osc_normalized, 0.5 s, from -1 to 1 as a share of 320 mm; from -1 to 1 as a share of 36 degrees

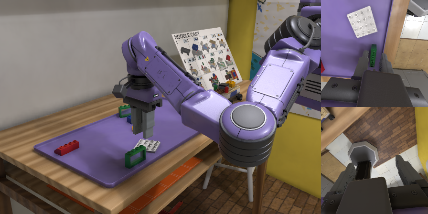R 401 -257 303, 0 0 -100, 0 -100 0, 94. L 274 526 88, 1 -1 -100, -95 -31 0, 28. Camera -408 861 424, 82 -47 -34, -49 -87 0

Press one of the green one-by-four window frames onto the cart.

[0.000, 0.000, 0.000, 0.000, 0.000, -0.001, -1.00, -0.018, 0.039, -0.028, 0.003, -0.007, 0.063, 0.40]
